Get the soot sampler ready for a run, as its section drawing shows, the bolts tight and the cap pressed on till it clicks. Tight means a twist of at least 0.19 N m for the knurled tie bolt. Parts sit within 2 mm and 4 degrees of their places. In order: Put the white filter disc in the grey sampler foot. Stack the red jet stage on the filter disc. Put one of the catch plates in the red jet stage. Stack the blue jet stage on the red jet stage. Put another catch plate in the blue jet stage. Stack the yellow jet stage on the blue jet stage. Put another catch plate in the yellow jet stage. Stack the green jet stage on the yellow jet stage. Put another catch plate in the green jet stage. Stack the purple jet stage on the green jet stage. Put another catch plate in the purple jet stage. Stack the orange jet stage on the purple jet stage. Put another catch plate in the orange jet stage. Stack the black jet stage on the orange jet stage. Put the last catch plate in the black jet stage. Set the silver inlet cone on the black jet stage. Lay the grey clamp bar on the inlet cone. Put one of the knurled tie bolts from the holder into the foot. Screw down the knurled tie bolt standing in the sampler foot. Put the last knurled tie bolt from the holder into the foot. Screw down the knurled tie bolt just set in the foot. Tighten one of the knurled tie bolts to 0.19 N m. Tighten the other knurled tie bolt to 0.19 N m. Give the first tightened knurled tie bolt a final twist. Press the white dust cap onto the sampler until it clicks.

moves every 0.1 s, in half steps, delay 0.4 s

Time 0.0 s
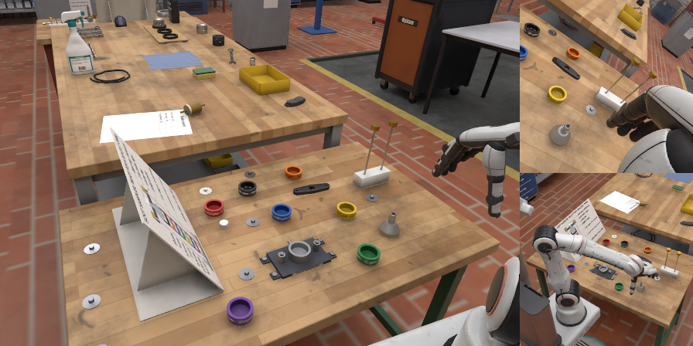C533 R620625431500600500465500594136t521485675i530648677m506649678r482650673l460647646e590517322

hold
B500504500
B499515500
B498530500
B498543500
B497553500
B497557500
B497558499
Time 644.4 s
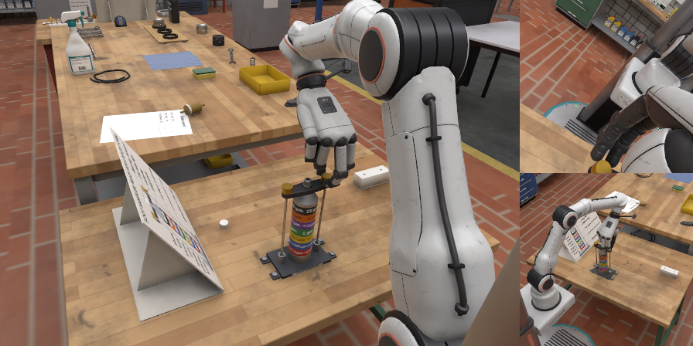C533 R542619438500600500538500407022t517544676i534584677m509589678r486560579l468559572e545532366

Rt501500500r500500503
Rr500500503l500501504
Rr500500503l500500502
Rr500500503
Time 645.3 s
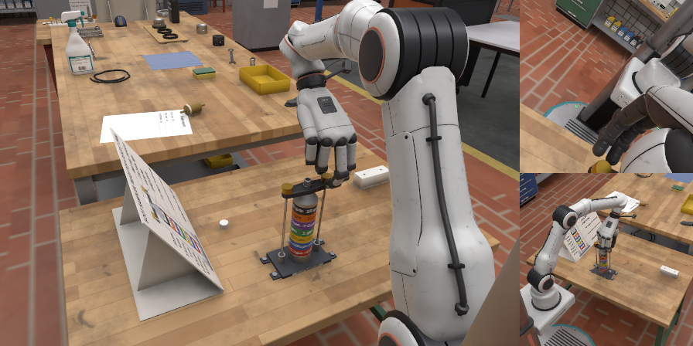C533 R542619438500600500538500407030t521541677i534592678m509592678r486557592l469555584e545532366

R499496498500466500500
R499498498500466500500
R499498498502468499500
R499498498502468499500
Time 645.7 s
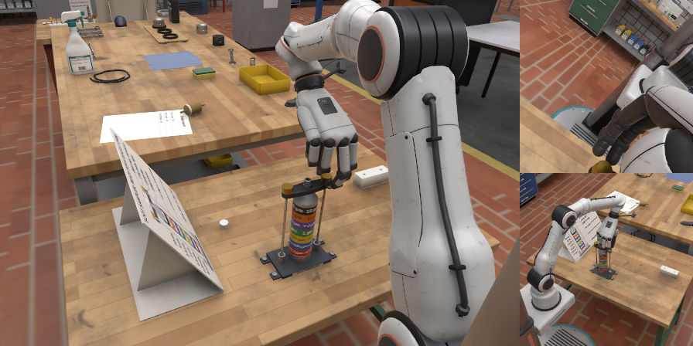C533 R542620438499600500548500412030t521541677i534592678m509592678r486557594l469555584e544531365

R501498497500466500500
R500498500500468500500
R501498497500468500500
R501498497502470499500
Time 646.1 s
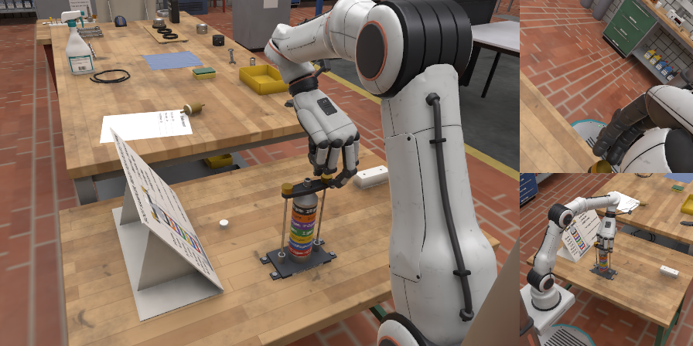C533 R541620438499600500568500427030t521541677i534592678m509592678r486557594l469555584e543529361

R501498497502474499500
R499498498500484500500
hold
R502498499500498500500
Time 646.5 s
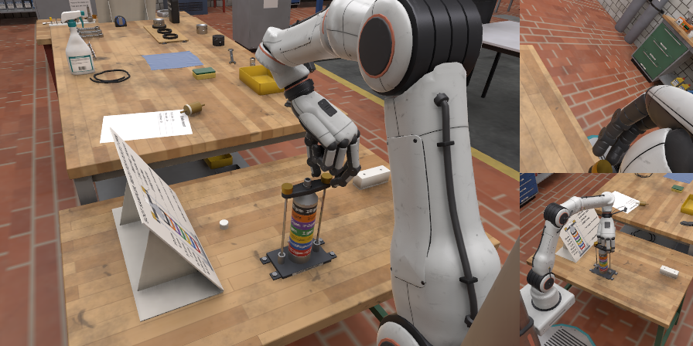C533 R541620438499600499584500446030t521540677i534592678m509592678r486557594l469555584e542526356

hold
hold
hold
hold
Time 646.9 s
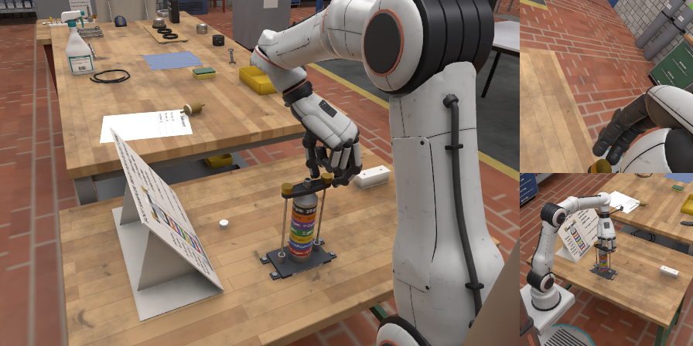C533 R540620438499600499591500458030t521540677i534592678m509592678r486557594l469555584e542525353

R502498499
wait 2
Rt500502500i500498500m500498500
Rt500506500i500494500m500494500
hold
Rt500506500i500494500m500494500
Rt500502500i500494500m500499500
Rt500500499i500494500
Ri499494499
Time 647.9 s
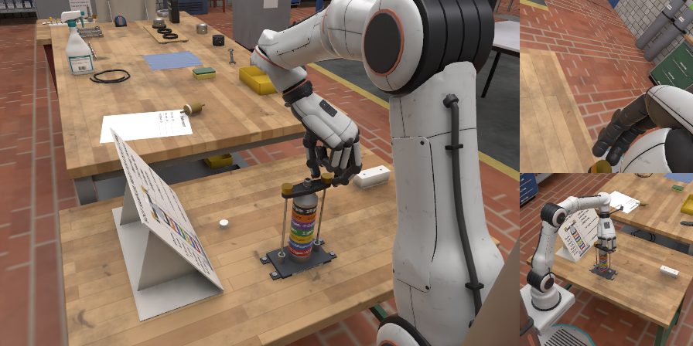C533 R541620438499600499591500458026t521542677i534590678m509590678r486557594l469555584e542525353

R502500499502504499500t501510497i499496498m499494497r500500499l501501500
R502500499502510499500t502520495i498493497m499489496r500500496l501501497
R502498499500518500500t502524494i498492497m499488496l501501496
R504498498498524501500t503522494i498492497r500500496
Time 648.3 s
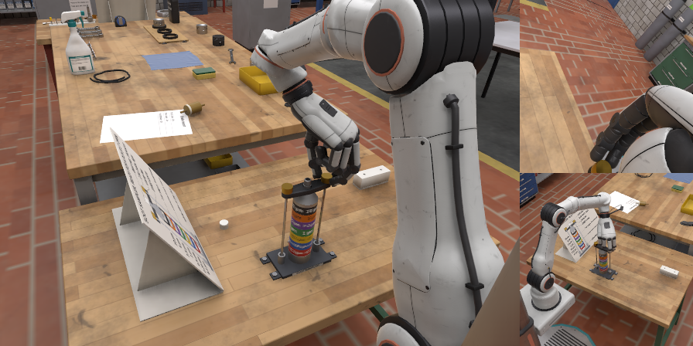C533 R541619438499600499591500458018t521545677i534583679m509588679r486557594l469555584e542525353

R504498498500528500500m500488495r500500496l501501496
R503498496500530500500t505524492i498491496m499486494r500500496
R503498496500530500500t507527490i498490496m499485493r500501496l501501497
R503498496500528500500t508529490i497489496m499484493r500501496l500501497
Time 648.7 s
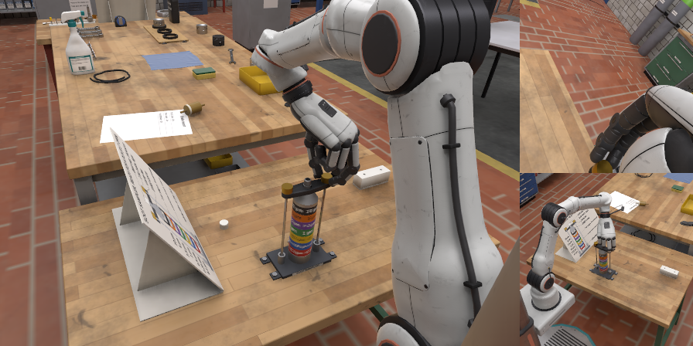C533 R541620438500600500588500452015t520547676i534581678m509586678r486557591l470556582e542526354

R502498495500528500500r500501496l500501497
R503498496499530503500t509529490r499501496l500501497
R503498496499532503500m499483492r499501497l500501497
R502498495500530500500t511530489r499502498
